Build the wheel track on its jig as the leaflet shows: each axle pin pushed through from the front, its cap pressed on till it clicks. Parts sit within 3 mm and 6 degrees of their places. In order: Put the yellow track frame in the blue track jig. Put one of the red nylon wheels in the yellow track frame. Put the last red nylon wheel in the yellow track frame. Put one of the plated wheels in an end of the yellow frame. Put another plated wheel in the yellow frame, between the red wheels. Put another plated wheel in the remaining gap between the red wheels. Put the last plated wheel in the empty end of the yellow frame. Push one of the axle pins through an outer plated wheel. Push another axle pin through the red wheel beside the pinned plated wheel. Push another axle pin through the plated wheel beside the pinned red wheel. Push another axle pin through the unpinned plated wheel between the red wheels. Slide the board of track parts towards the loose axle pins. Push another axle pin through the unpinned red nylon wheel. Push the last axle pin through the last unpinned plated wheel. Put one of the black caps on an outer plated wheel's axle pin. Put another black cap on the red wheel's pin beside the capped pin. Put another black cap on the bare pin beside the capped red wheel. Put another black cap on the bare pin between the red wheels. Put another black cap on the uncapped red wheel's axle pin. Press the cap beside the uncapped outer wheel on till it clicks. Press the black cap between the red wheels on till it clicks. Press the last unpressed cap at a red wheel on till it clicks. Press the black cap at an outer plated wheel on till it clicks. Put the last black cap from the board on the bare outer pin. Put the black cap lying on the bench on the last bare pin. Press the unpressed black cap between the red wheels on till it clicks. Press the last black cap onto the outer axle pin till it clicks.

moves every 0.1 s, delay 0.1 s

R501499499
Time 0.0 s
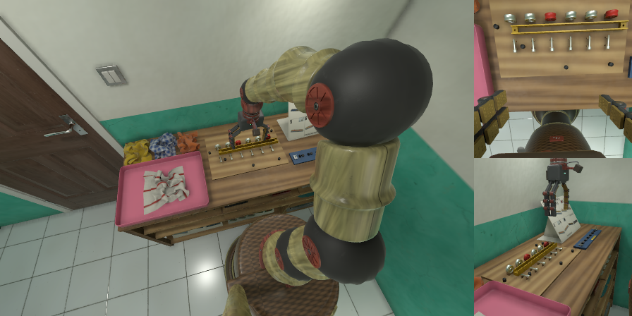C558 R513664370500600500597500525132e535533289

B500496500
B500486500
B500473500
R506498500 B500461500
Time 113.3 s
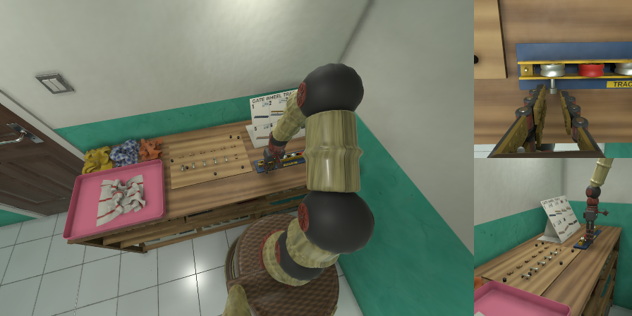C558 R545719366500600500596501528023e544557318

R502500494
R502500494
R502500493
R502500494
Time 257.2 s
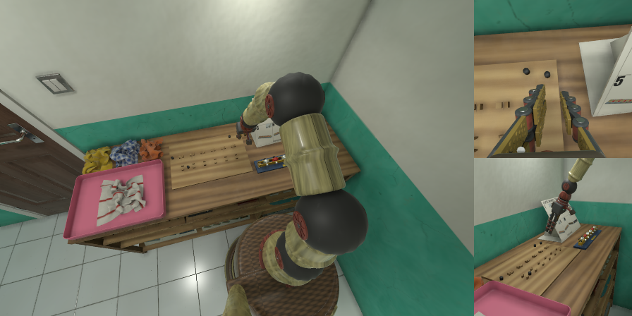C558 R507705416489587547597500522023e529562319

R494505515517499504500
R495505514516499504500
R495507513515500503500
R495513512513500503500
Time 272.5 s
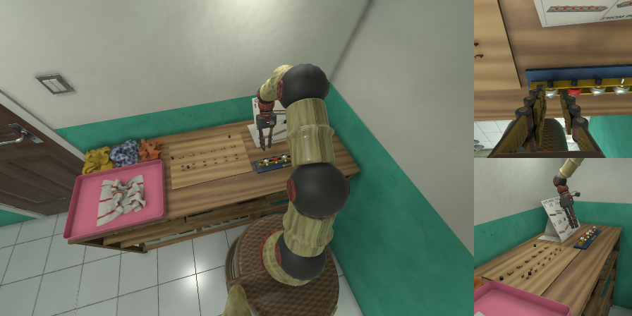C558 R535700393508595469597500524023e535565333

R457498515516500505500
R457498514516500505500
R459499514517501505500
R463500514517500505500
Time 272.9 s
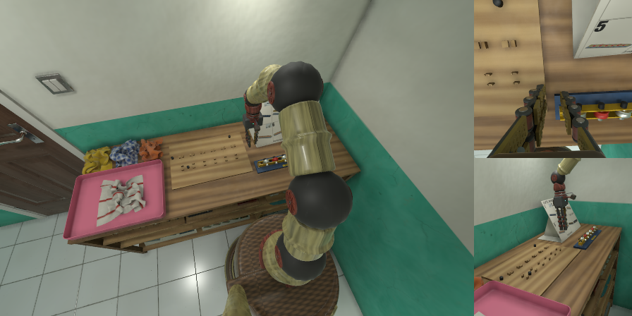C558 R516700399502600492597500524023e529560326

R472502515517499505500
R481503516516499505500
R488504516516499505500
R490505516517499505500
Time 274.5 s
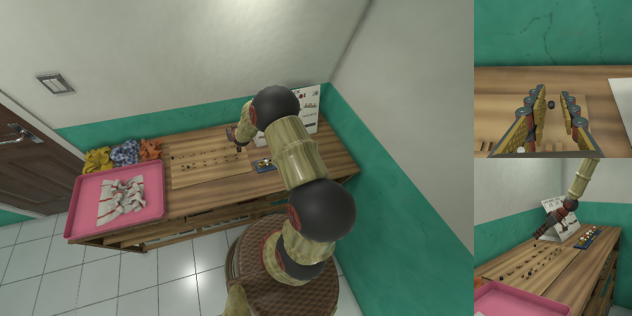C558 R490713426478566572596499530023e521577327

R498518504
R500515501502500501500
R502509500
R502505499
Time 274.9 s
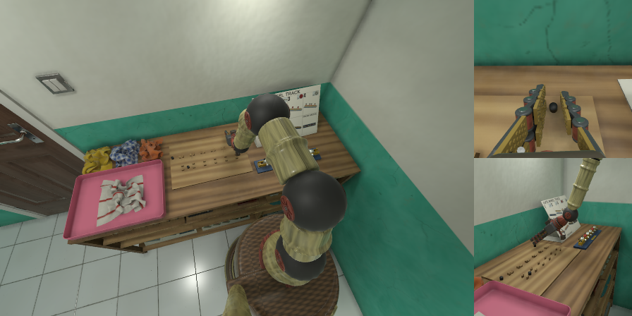C558 R489721427477562575595500530023e520584331

R501501500
hold
hold
hold
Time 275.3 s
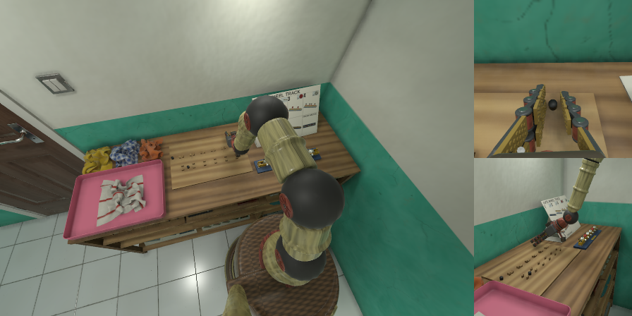C558 R489722427477562575595500530023e520585331

hold
hold
R503498500
hold
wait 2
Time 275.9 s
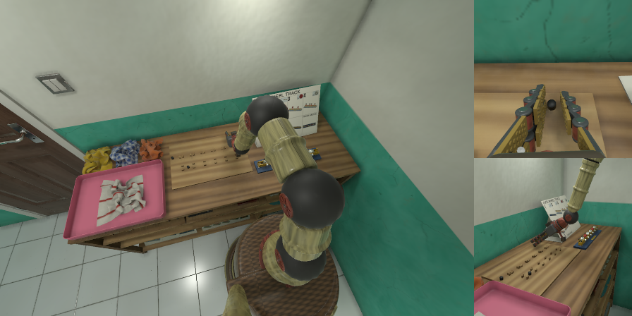C558 R490722428477562575595500530023e520585331

R501499499
R500500498
R500500498
R500500499
hold
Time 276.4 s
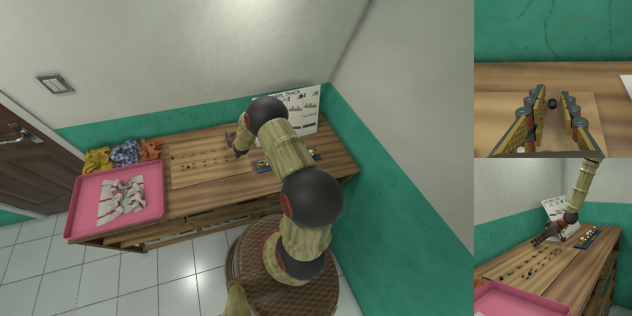C558 R490723427477562575595500530023e520585331

R501499499
R501499499
hold
R501499500
hold
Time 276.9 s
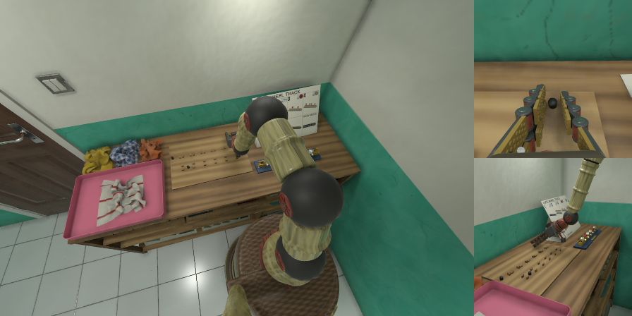C558 R490723427477562575595500530023e520586332

R502499499
hold
R501500499
hold
R501498499
hold
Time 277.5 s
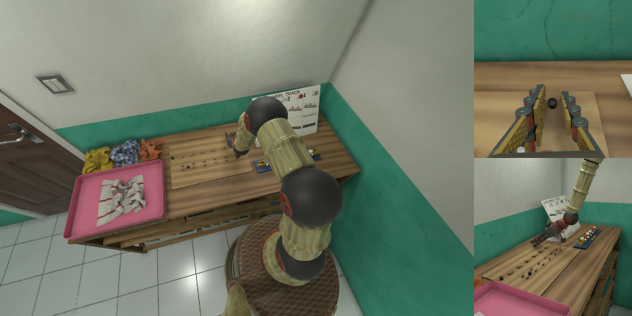C558 R490723427476562575595500530023e520586332

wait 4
R501498499500500500488
hold
hold
hold
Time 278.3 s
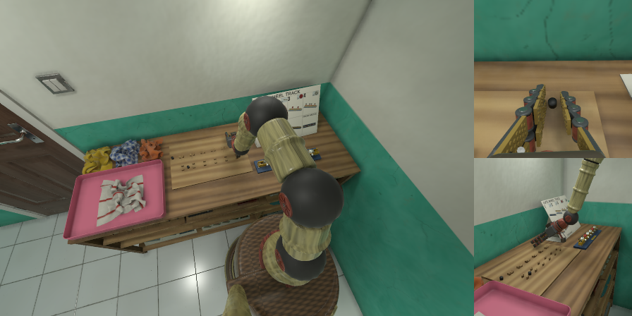C558 R490723427477562575595500530018e520586332

hold
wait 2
R501499500500500500496
hold
hold
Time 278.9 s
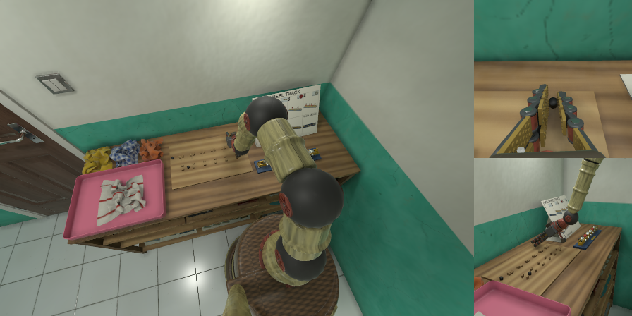C558 R490723428477562575595500530014e520586332

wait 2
R502495498
R503490497499500500500
R504483496497500499500
R505478495496500499500
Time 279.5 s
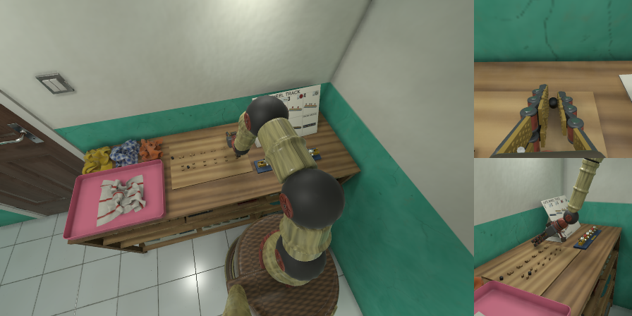C558 R490721426477563574595500530014e521582330

R506473493495501498500
R507472492493501498500
R509475490490501497500
R511481488488501497500
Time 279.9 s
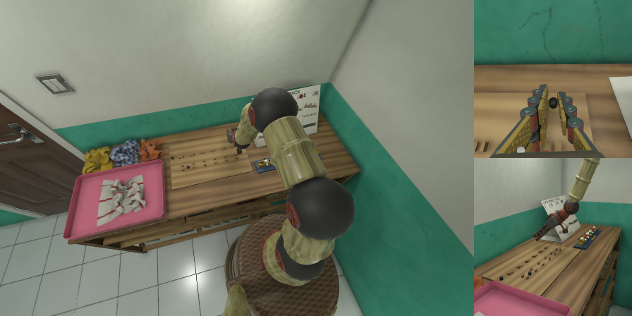C558 R493711423479570569596500529014e523570323

R512487486486501496500
R512491485485501496500
R512492485484501496500
R513493485484501495500
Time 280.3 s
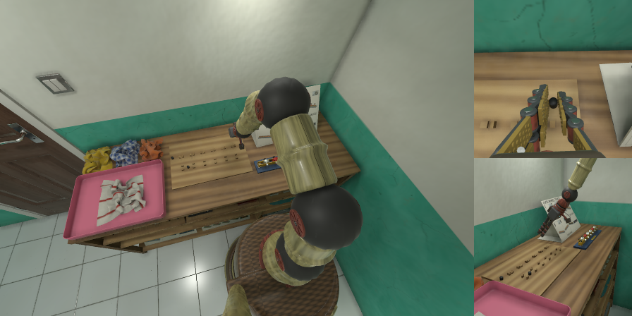C558 R497706417485583553596500528014e525563320

R513493485484501496500
R512492485484502496500
R512492485485502496500
R513492485485501496500
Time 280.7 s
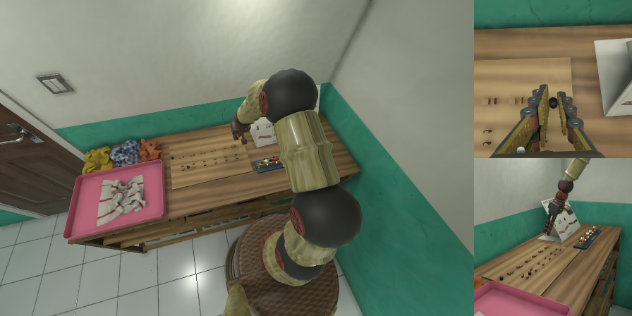C558 R502703411491594533597500526014e526559320

R512493484484501496500
R513492485484501496500
R519494486484501496500
R526496486485501496500
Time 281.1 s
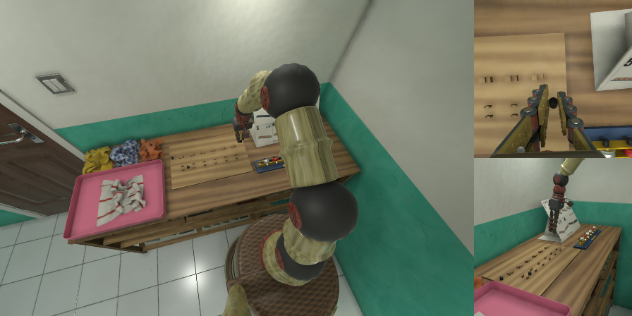C558 R507701404497599510597500525014e528559323

R535497488486501496500
R543498489486500497500
R548499490487500497500
R550499491487500496500
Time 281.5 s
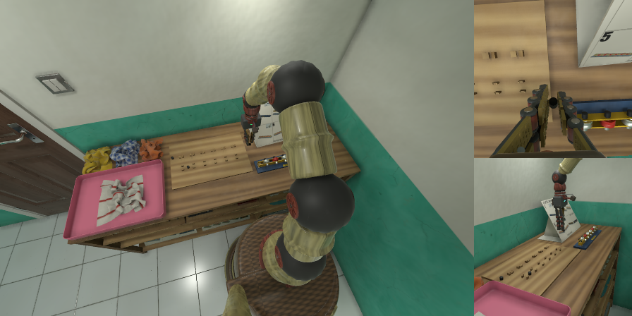C558 R523700399501599490597501524014e534561329

R550499491487500496500
R549499490487500496500
R549499490487499496500
R549499492487499496500
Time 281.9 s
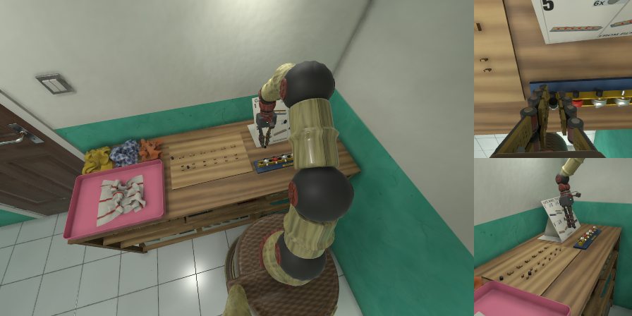C558 R543700395506595471597501524014e542566335

R547502496487500496500
R545505502488500496500
R543508510489499496500
R540510515490499497500
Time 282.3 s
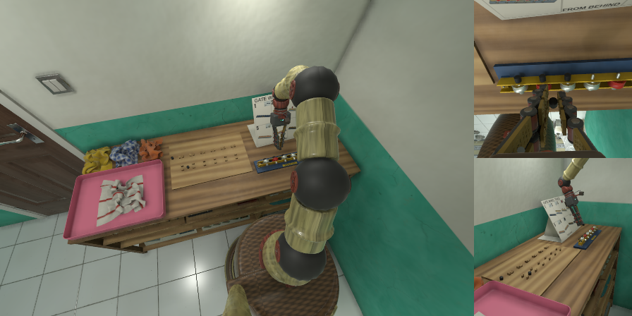C558 R563701394510588454597502524014e550577345

R534513514491499497500
R527516511493499497500
R517519506496499498500
R509522503498499498500
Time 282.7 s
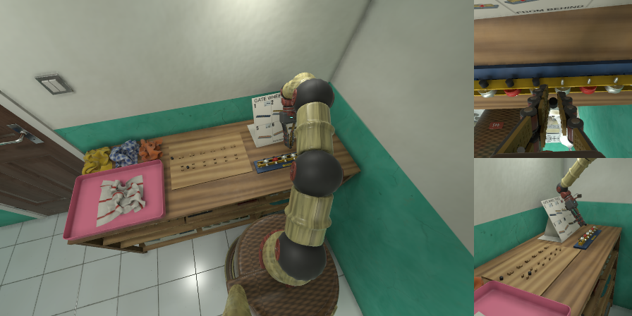C558 R576708400513581443597502524014e556592353

R504522501499498499500
R502520500499498499500
R501516499
R501512498
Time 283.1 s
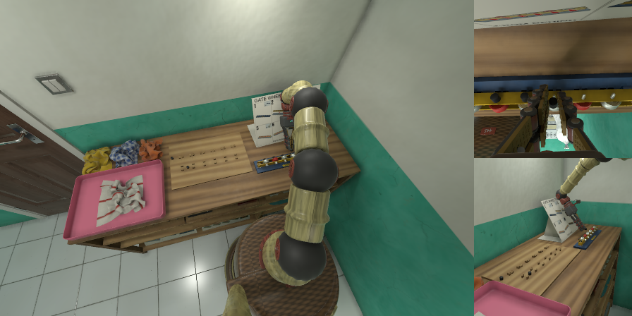C558 R578717401515579441596501526014e556601357

R500506498
R500503498
hold
hold
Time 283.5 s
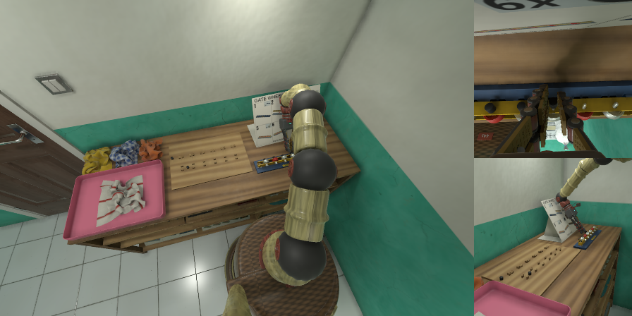C558 R579721400515579441596501526014e556602357

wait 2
R499498498
R498498498
R497498498
hold
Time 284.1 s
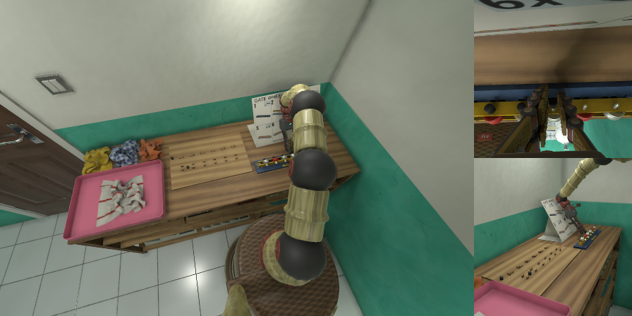C558 R578721400515579441596501526014e556602357

hold
hold
R500497499
R501496499
R501496499
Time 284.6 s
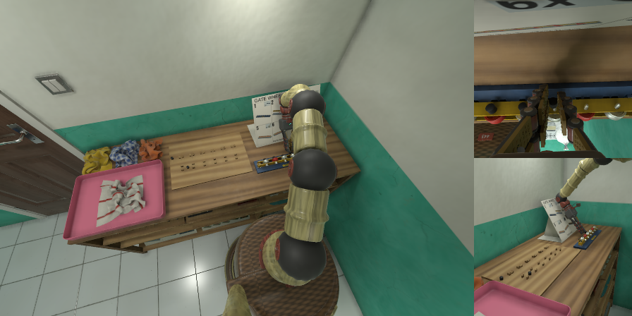C558 R578720400515579441596501526014e556601357

R501497498
R500497497
R500497497
R500498497
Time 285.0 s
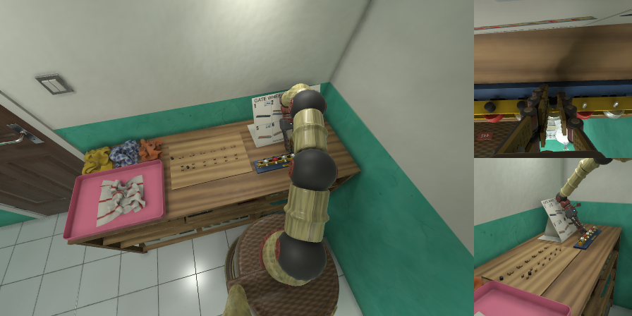C558 R579720400515579441596501526014e556601357

R500498497
R500498496
hold
R500499496
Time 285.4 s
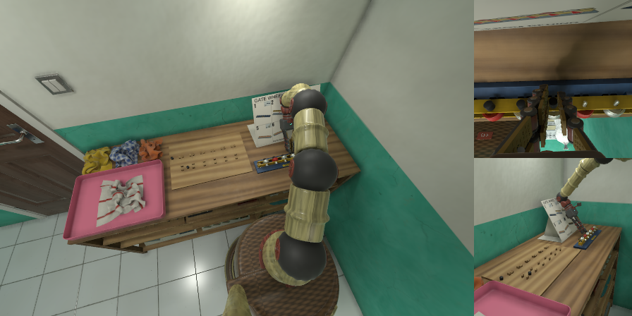C558 R579720399515579441596501526014e557600356

hold
R500499497
R500498496
R500498496
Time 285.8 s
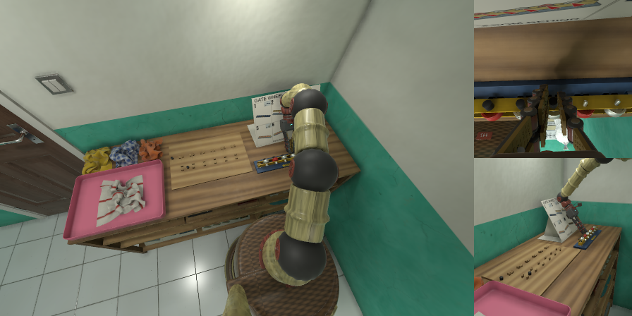C558 R579720398515579441596501526014e557600356

R500498496
hold
hold
hold
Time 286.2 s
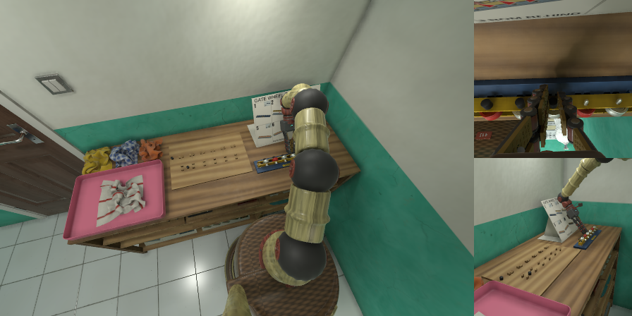C558 R579720397515579441596501526014e557599356

R499498498500500500514
R499498498500500500509
hold
hold
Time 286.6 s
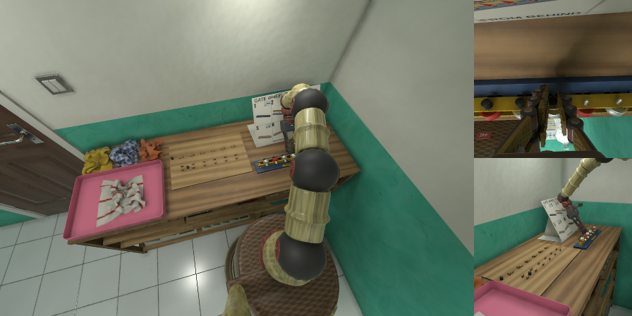C558 R579720397515579441596501526014e557599356

R500498499
hold
hold
hold
